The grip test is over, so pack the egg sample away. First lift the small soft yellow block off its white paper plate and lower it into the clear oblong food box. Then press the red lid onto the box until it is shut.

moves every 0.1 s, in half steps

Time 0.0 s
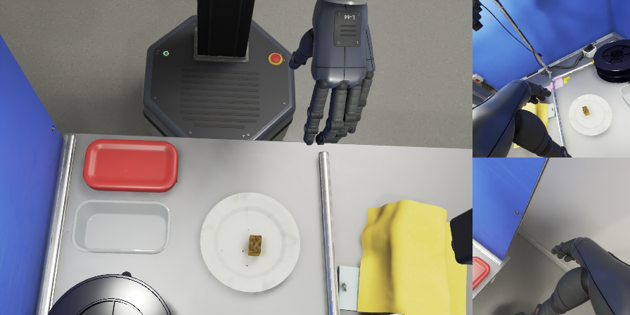C567 R451631376509599493401508488096t515488623i521606624m504606625r487607622l472604602e498634431 L532640331487599491486507599096t515512623i521394624m504394625r487393622l472396602e557641417

R500500503 L500498503
R500502503 L500502503
R499512502e501512498 L499512502e500512500
R499524502e502526497 L499524502e500526497
R500536503e501536498 L500536503e500538497
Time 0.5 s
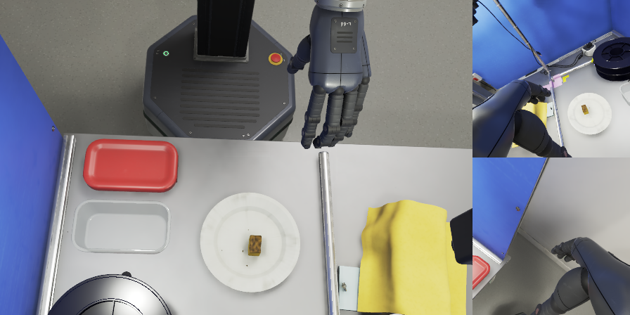C567 R451636376509599493401508488096t515488623i521606624m504606625r487607622l472604602e498637432 L532644331487599491486507599096t515512623i521394624m504394625r487393622l472396602e557644418

R500546503e496544505 L502544501e500542503
R500552503e491548508 L500550503e502544507
R500544503e496544502 L499546502e500542503
R499538502e502540497 L499540502e500540500
R499538502e502538497 L500538503e500540497
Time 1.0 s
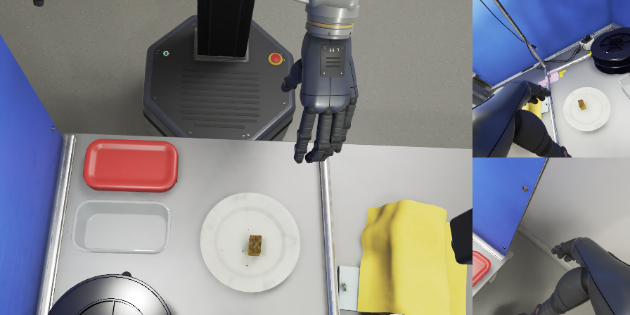C567 R451648376509599493401508488096t515488623i521606624m504606625r487607622l472604602e497649433 L532657331487599491486507599096t515512623i521394624m504394625r487393622l472396602e557655418

R500540503e501540498 L500538503e501540498
R500540503e500540500 L500538503e500540500
R499540502e500540500 L500538503e500540500
R499538502e501540498 L499538502e498540499
R500536503e502538497 L499538502e500540497
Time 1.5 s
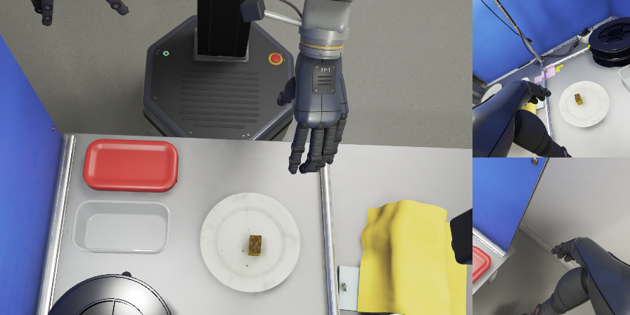C567 R451660376509599493401508488096t515488623i521606624m504606625r487607622l472604602e497661433 L532668331487599491486507599096t515512623i521394624m504394625r487393622l472396602e557667418

R500538503e501538498 L500538500e500540497
R500540503e500540500 L502538501e500540500
R499540502e501540498 L500538503e500540500
R499536502e504538495 L500536503e500540497
R500526503e510532487 L499526502e496538492
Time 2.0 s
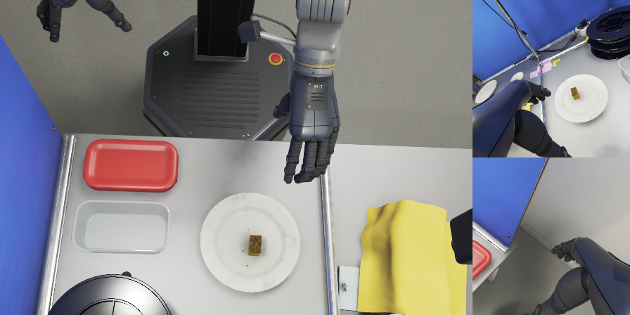C567 R451670376509599493401508488096t515488623i521606624m504606625r487607622l472604602e497672433 L532679331487599491486507599096t515512623i521394624m504394625r487393622l472396602e557678418

R500514503e509520489 L499514502e496524492
hold
hold
hold
Li499500500m500505500r500501500
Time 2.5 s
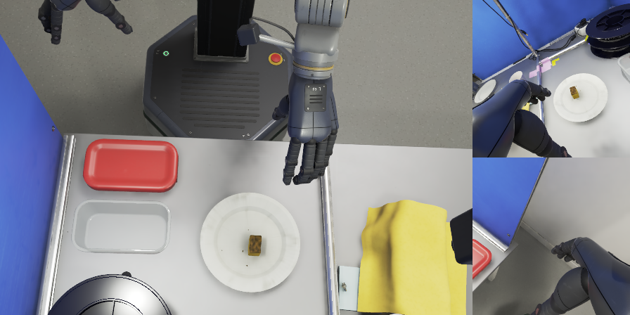C567 R451671376509599493401508488096t515488623i521606624m504606625r487607622l472604602e498674431 L532680331487599491486507599096t515512623i521394624m504394625r487393622l472396602e557681417

Li497500500m500529496r500518501l500505503
Li495500500m501553477r501547490l503533506
Li495500500m502553460r502563461l507560489
Lm502531455r502544450l507557460
Lm501511471r501518457l502530454
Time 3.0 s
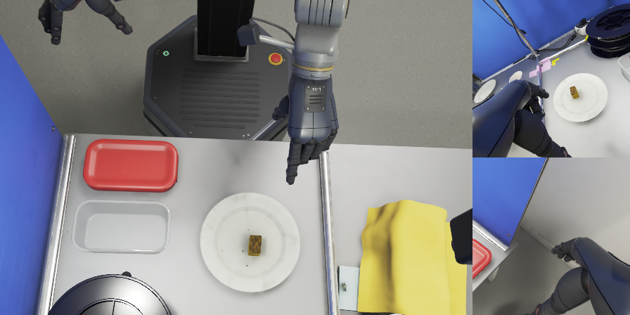C567 R451671376509599493401508488096t515488623i521606624m504606625r487607622l472604602e498674431 L532680331487599491485507599072t515512623i515395624m506455581r489459579l478461580e557681417

Lm500501489l501506472
Lm500501497r501501494l501500492
Lr501500498l501500498
Lt500498501i500502501l501500498
L497500498497506498500
L493500492495512493500t500496501i500507501l500499497
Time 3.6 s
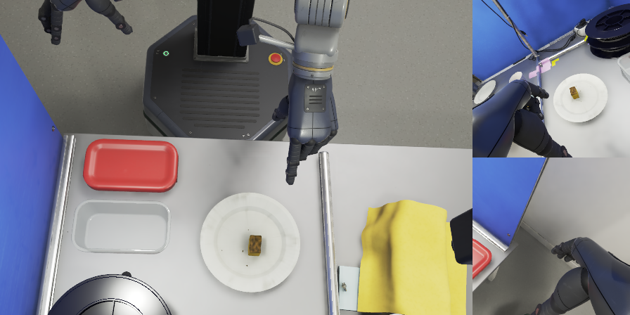C567 R451671376509599493401508488096t515488623i521606624m504606625r487607622l472604602e498674431 L531680330487599491487508599070t515511623i515396624m506457575r490460567l479462562e557681417

L491502485491520488500t500494501i500504501
L488502480488526486500t500490501i500507501
L484504475484534482500t500489500i500506500
L484506472479542478500t500491500i500510500
L484512472479548476500i500510500
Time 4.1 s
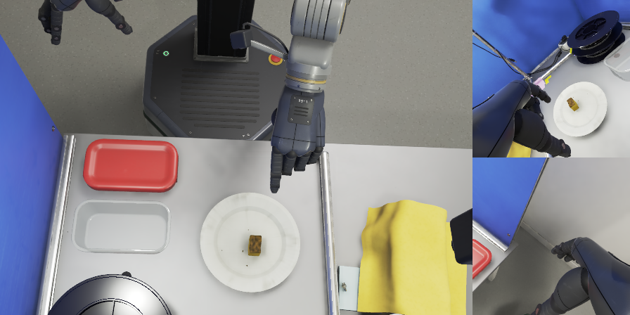C567 R451671376509599493401508488096t515488623i521606624m504606625r487607622l472604602e498674431 L528681324499598480518520596050t515497626i515408625m506457575r490460566l479461559e559681417

L485514473477550474500t500496499i500512500
L486518476477550474500t500491500i500505500
L488520480478550473500t500489500i500504500
L491522483478550473500t500491500i500505500
L495522483477550474500i501511499m500500498r500500498l500500499
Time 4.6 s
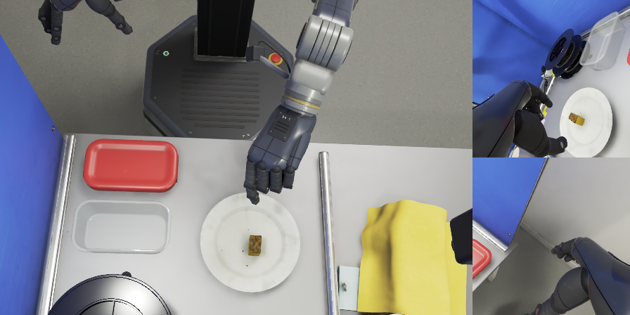C567 R451671376509599493401508488096t515488623i521606624m504606625r487607622l472604602e498674431 L525686316509590458565526571034t515486625i515419626m506457575r490460566l479461559e563682418

L496524486477552474500t500499500i500503500m500500499r499500500l501500500
L497526488477552474500t500498500i500502500l500500501
L499528489475550473500t500494499i500506499r500500499l501500500
L500528490475550473500t501486498i501516498m500500497r500500497l500500497
L499526492479548476500t500497500i500502500m500500501r501500500l500500499
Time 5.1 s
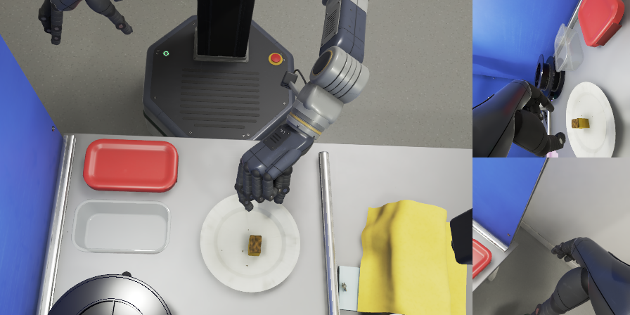C567 R451671376509599493401508488096t515488623i521606624m504606625r487607622l472604602e498674431 L524693311504577436595516526020t516479624i516431624m506457573r490460565l479461559e567681418

L501524493482544478500t499504500i499493501r500500501l500500501
L501522496485536480500t499507501
L501516496487528484500
L501510498491520488500
L500506500495512493500
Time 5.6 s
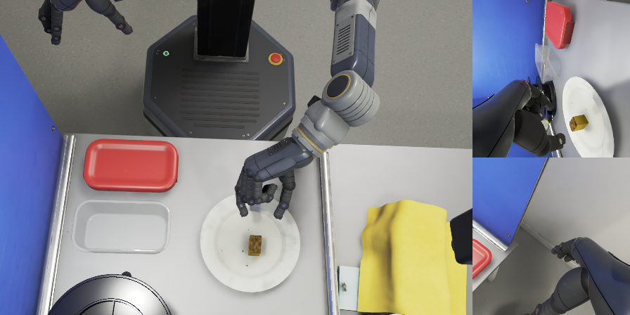C567 R451671376509599493401508488096t515488623i521606624m504606625r487607622l472604602e498674431 L524698309495568426600501494027t515482625i515424625m506457574r490460566l479461559e570680414

L500502500497506498500
hold
hold
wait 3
L498498503
hold
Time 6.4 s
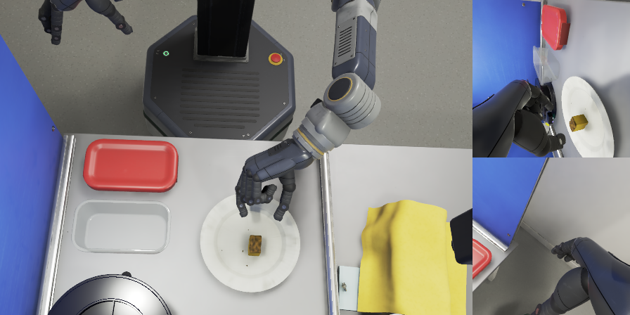C567 R451671376509599493401508488096t515488623i521606624m504606625r487607622l472604602e498674431 L524699309494567426600500492027t515482625i515424625m506457574r490460566l479461559e570680414

hold
L499500502t500499500i500501500
L499510494
L500522484t500496500i500504500
L500534474t500496500i500503500m500500499r500500499l500500499
L498542470500498500500i500503500m500499500r500500501l500501500
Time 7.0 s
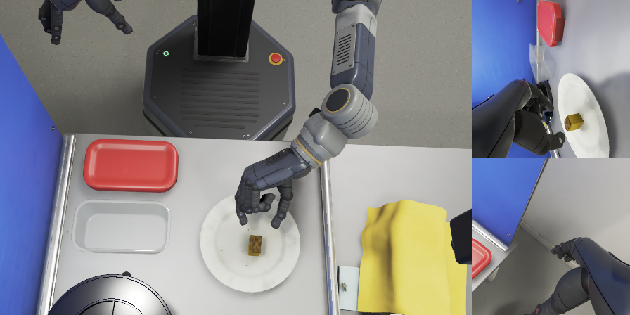C567 R451671376509599493401508488096t515488623i521606624m504606625r487607622l472604602e498674431 L524704305494567426600500492023t515479625i515427625m506457574r490460566l479461559e570679412

L498538473t500497499i500503499m500500499r500500499l500500499
L499532479t500497499m500500498r500500499
L500526484t500499500i500501500m500500501r499500500l501500500
L499520492t500499500i500501500m500500499r500500499l501500500
L498510496m500500499l500500499
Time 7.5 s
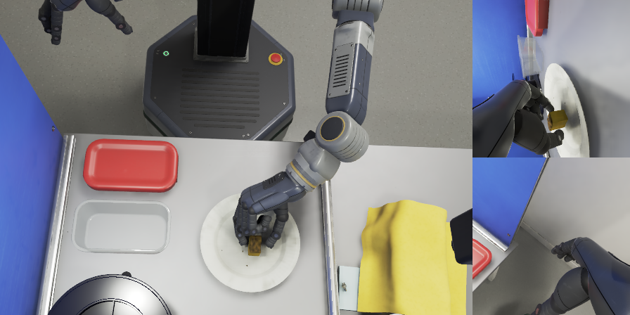C567 R451671376509599493401508488096t515488623i521606624m504606625r487607622l472604602e498674431 L524713299494567426600500492019t515476624i515429625m506457573r490460565l479461559e569677407

L500502500t500499500i500502500m500500498r500499498
Li500500501m500500502r500500501l500500501
Lt500498500i500501500m500500501r500500501l501500500
Lt500496500i500504500m500500502r500500502l501500502
Li500505500r500500501l500500501
Lt500497500
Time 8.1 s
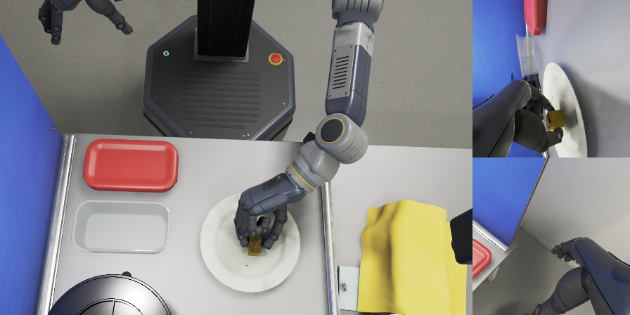C567 R451671376509599493401508488096t515488623i521606624m504606625r487607622l472604602e498674431 L524713299494567426600500493013t515473624i516433625m506457574r490460566l479461559e569677407

Lt500497500i500504500
Lt500497500i500505500
Lt500499500i500502500
Lt500498500i500503499m500500499r500500499l501500499
Li500503499m500500498r500500498l501500498
Lr500500497
Lm500500498l500499498
